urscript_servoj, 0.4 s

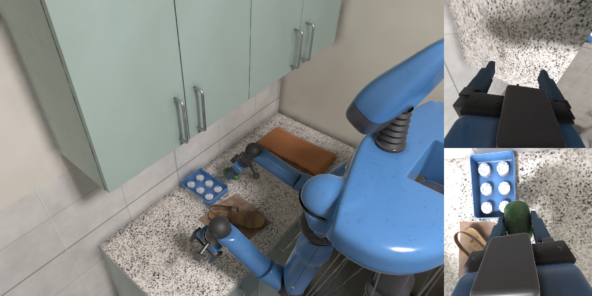R joints -14 25 88 -3 -82 5, 673 -85 1022, 51 7 -86, 14 -99 1, 53. L joints 20 2 132 7 -111 -106, 457 323 1068, 40 2 -92, -92 0 -40, 94. Torso joints 776. Camera -166 847 2271, 52 -54 -66, -74 -68 -3
servoj([-0.2382, 0.4300, 1.5306, -0.0568, -1.4227, 0.0917]) # right
rq_move(111) # right
servoj([0.3449, 0.0361, 2.2954, 0.1256, -1.9335, -1.8451]) # left
rq_move(0) # left
set_torso([0.776])

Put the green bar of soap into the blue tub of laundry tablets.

servoj([-0.3210, 0.6379, 1.1156, -0.0791, -1.2197, 0.1570]) # right
rq_move(137) # right
